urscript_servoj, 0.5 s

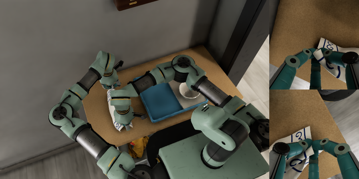R joints 94 -15 -92 88 -117 104 133, 351 184 53, -4 0 -100, -45 89 2, 0, tips 0 -11 145, 5 1 142, -5 2 143. L joints 91 35 -84 92 -133 112 -104, 575 193 84, 16 0 -99, -54 -84 -9, 2, tips 0 16 146, 5 2 148, -4 2 148. Torso joints 254. Base. Camera -74 246 1006, 53 -15 -84, -35 -94 -5
servoj([1.6455, -0.2536, -1.6088, 1.5360, -2.0374, 1.8208, 2.3199]) # right
rq_move(255) # right
set_thumb([0.000, -0.011, 0.145]) # right
set_index([0.005, 0.001, 0.142]) # right
set_middle([-0.005, 0.002, 0.143]) # right
servoj([1.5890, 0.6170, -1.4661, 1.5992, -2.3245, 1.9477, -1.8104]) # left
rq_move(252) # left
set_thumb([0.000, 0.016, 0.146]) # left
set_index([0.005, 0.002, 0.148]) # left
set_middle([-0.004, 0.002, 0.148]) # left
set_torso([0.254])
set_base([0.000, 0.000, 0.0000])

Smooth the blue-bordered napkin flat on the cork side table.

servoj([1.6090, -0.2340, -1.6364, 1.5609, -2.0609, 1.7952, 2.3378]) # right
rq_move(198) # right
set_thumb([0.000, 0.016, 0.126]) # right
set_index([-0.024, -0.014, 0.116]) # right
set_middle([0.025, -0.014, 0.116]) # right
servoj([1.5556, 0.5990, -1.4686, 1.6048, -2.3403, 1.9228, -1.7739]) # left
rq_move(228) # left
set_thumb([0.000, 0.004, 0.140]) # left
set_index([-0.019, 0.011, 0.132]) # left
set_middle([0.018, 0.011, 0.132]) # left
set_base([0.000, 0.000, 0.0005])
